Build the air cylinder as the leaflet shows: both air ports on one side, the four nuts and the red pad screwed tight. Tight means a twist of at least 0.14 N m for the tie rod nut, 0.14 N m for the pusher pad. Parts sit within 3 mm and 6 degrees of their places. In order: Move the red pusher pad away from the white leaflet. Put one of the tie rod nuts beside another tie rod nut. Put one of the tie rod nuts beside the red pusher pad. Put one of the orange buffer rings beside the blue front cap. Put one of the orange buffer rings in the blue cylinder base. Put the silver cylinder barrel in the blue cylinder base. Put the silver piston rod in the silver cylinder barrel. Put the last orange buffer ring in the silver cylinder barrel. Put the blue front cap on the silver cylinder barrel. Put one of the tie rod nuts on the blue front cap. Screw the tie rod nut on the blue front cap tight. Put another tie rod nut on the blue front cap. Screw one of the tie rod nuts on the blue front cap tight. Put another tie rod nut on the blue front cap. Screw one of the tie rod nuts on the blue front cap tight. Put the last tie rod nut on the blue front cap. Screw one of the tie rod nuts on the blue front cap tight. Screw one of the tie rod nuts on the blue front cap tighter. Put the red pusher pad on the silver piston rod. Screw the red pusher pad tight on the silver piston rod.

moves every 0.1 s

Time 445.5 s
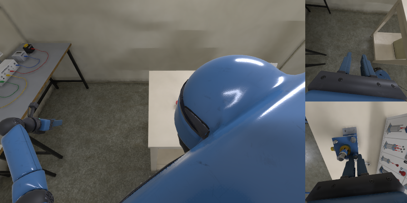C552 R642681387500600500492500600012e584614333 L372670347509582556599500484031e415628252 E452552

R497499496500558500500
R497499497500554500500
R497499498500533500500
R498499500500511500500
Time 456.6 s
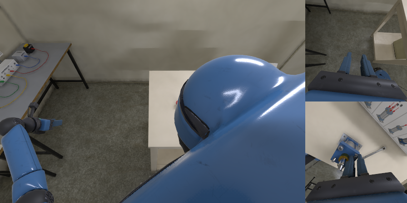C552 R642681385500600500570500571012e583616331 L372670347509582556599500484031e416627252 E452552

R500500500500500500515
R500500500500500500506
hold
hold
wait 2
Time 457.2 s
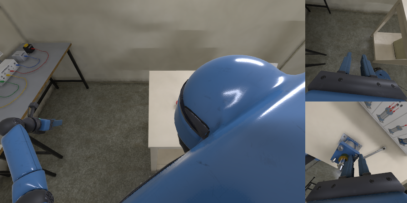C552 R642681385500600500570500571018e583616331 L372670347509582556599500484031e416627251 E452552

R501499500500498500500
R506499498501487499500
R512500496502474497500
R512500501501459497500
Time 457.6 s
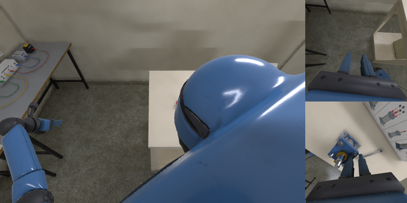C552 R644681385502600501554498584018e584616330 L372670347509582556599500484031e416627251 E452552

R509500507500448498500
R505499511499443499500
R500500513498442499500
R496499513498442498500
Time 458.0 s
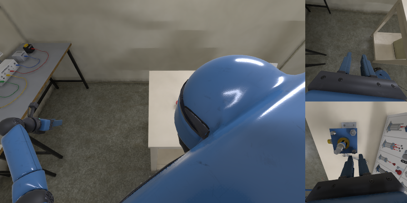C552 R646681389502600502473499596018e587607335 L372670347509582556599500484031e415627251 E452552

R493499511499442498500
R491499509499442499500
R489499507498442499500
R488499505498442499500
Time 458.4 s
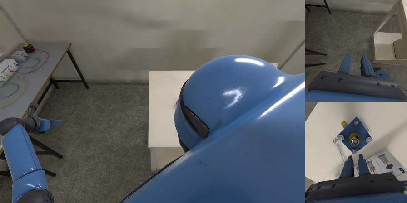C552 R643681393503600502413501549018e586607337 L372670347509582556599500484031e416627251 E452552

R487500501499442499500
R488501497499442499500
R490500493498444499500
R497500487498455500500
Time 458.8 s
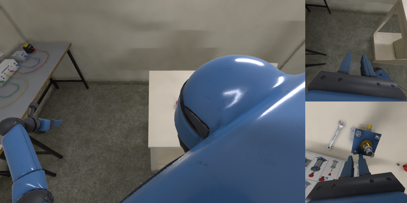C552 R638681392502600502411503454018e581616334 L372670347509582556599500484031e416627251 E452552

R504500484498468502500
R505500489498482502500
hold
hold
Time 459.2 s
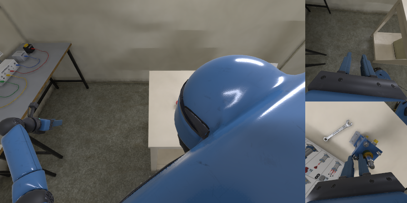C552 R639681388500600500430500429018e582617332 L372670347509582556599500484031e415627251 E452552

hold
R500499500500500500482
hold
hold
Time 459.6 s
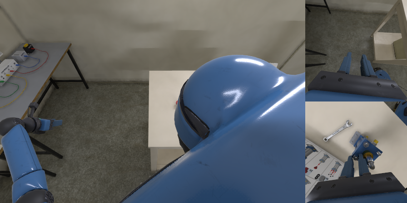C552 R639681388500600500430500429018e582616332 L372670347509582556599500484031e416627251 E452552

hold
hold
hold
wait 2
R501500501500525500500
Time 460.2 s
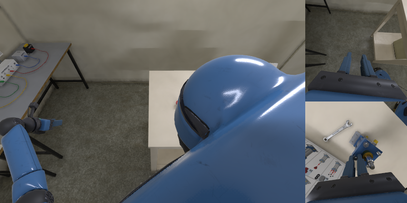C552 R639681388500600500430500429012e582616332 L372670347509582556599500484031e416627251 E452552

R502500501500550500500
R503500501500557500500
R503500500500558500500
R503500499500558500500
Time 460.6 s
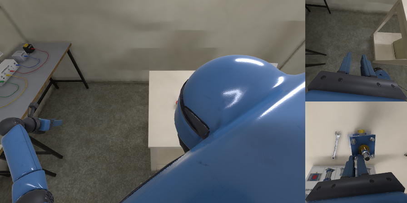C552 R640681389500600500400500503012e583614333 L372670347509582556599500484031e416627251 E452552

R503499499500558500500
R503499498500558500500
R502499498500558500500
R502499497500559500500
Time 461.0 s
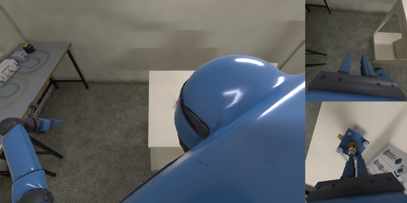C552 R641681388500600500440500580012e584614333 L372670347509582556599500484031e416627251 E452552

R501499497500558500500
R500499497500558500500
R499499497500558500500
R499499497500558500500
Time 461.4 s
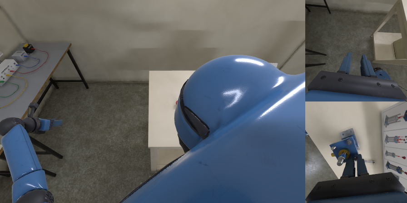C552 R641681387500600500515500599012e583615332 L372670347509582556599500484031e415627251 E452552

R498499497500556500500
R498499498500542500500
R499499499500527500500
R499499499500521500500
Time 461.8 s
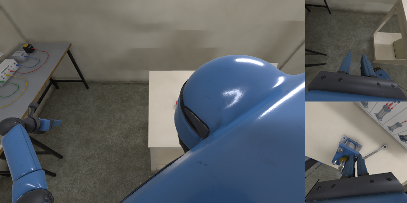C552 R641681386500600500578500562012e583617331 L372670347509582556599500484031e416627251 E452552

R499499500500518500500
R499499500500511500500
hold
hold
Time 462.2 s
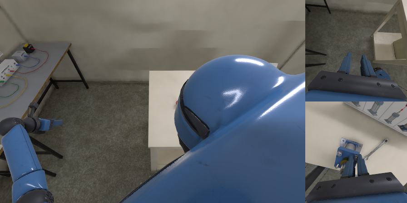C552 R641681386500600500588500548013e582617331 L372670347509582556599500484031e415627251 E452552

R500499499500501500514
R500499499500501500504
hold
hold
hold
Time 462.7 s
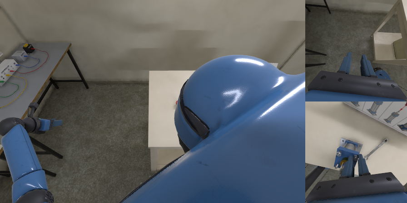C552 R641681385500600500588500547017e582617331 L372670347509582556599500484031e415627251 E452552

R499499499
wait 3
R500497500
R500494500
R501489501
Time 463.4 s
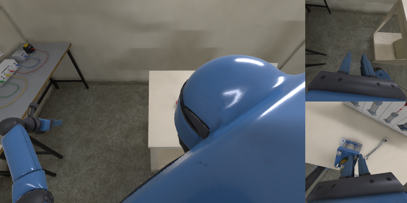C552 R641680386500600500588500547017e583617331 L372670347509582556599500484031e415627251 E452552

R502487502
R504487504
R506489506
R506493506
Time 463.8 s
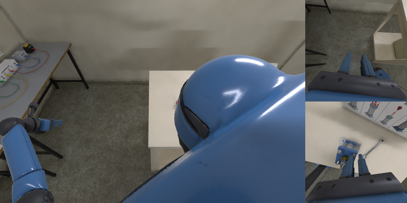C552 R643675388500600500588500547017e585613333 L372670347509582556599500484031e416628252 E452552

R505495504
R502498502
hold
hold
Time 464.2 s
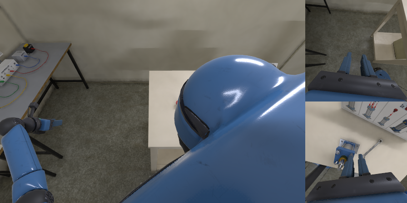C552 R644674389500600500588500547017e586610334 L372670347509582556599500484031e416627251 E452552

hold
R501491505500489500517
R501484510500477500500
R497488514500466500500
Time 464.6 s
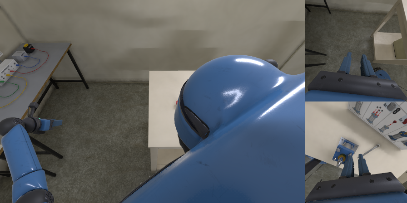C552 R644670392500600500574500567025e586607336 L372670347509582556599500484031e416627251 E452552

R490497515500458500500
R484503516500455500500
R479507515500455500500
R474509515500455500500
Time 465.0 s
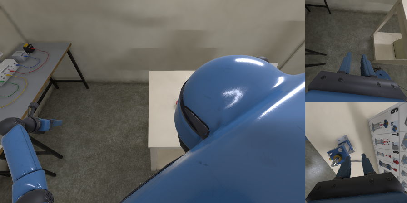C552 R636672399500600500514500599034e583606339 L372670347509582556599500484031e416627251 E452552

R470511514500455500500
R464515511500454500500
R459518507500454500500
R455520504500455500500
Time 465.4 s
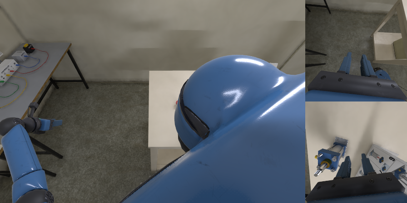C552 R619679403501600500446501584034e573617339 L372670347509582556599500484031e416627251 E452552

R454519503500455501500
R456518504500455501500
R459517507500454500500
R458518508500454500500
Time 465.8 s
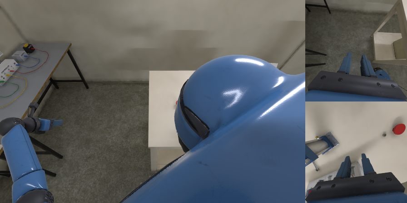C552 R600687406501600500404501529034e561628336 L372670347509582556599500484031e416627252 E452552

R456518508500455500500
R456520507500455500500
R456521506500454500500
R458523505500455501500
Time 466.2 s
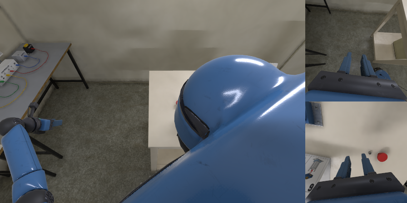C552 R580696409501600500408501460034e551634335 L372670347509582556599500484031e416627251 E452552

R462525503500456501500
R471526501500458500500
R479525500500464500500
R489522500500478500500
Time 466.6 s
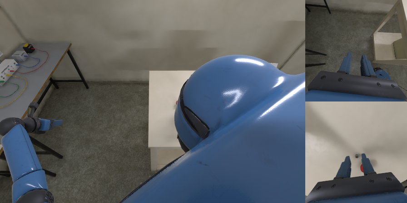C552 R568708409500600500445500416034e545636334 L372670347509582556599500484031e416627251 E452552

R496519500501492500500
R499511500501498500500
R500504500
R501501500
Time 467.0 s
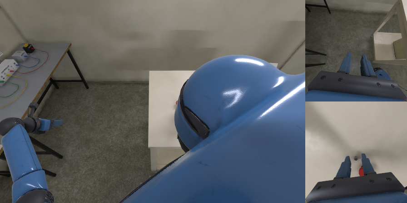C552 R567712409500600500449500414034e545635335 L372670347509582556599500484031e416627251 E452552

hold
hold
hold
R499508502
R499516504500501500500
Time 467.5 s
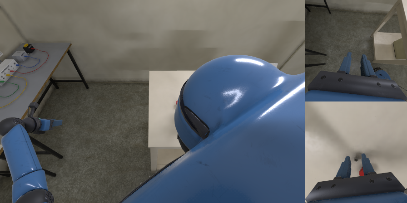C552 R567715410500600500448500414034e545635336 L372670347509582556599500484031e416627252 E452552

R500515503
R500511501
R500506500
hold
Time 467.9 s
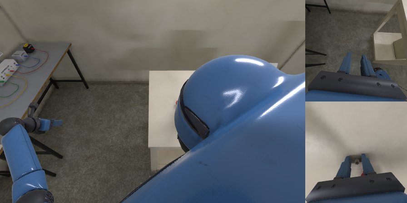C552 R567719411500600500448500415034e546632339 L372670347509582556599500484031e416627251 E452552

hold
R500500499500500500466
hold
hold
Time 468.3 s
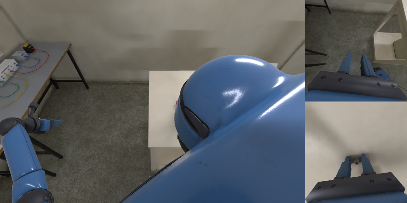C552 R567719411500600500448500415026e546632339 L372670347509582556599500484031e416628251 E452552

hold
hold
hold
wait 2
R501483500
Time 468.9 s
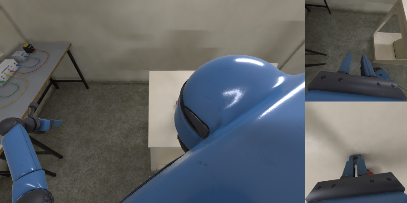C552 R567719411500600500448500415012e546632339 L372670347509582556599500484031e416627251 E452552

R505467498
R522462489500501500500
R540464480
R548466473499501501500
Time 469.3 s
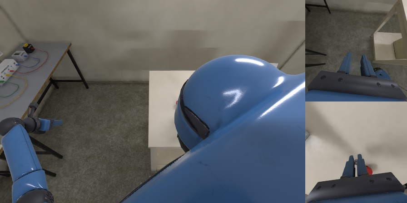C552 R577704406501600501447501415012e549637332 L372670347509582556599500484031e416627251 E452552

R549468468499501501500
R547469464499502500500
R545469461
R544468461500501499500
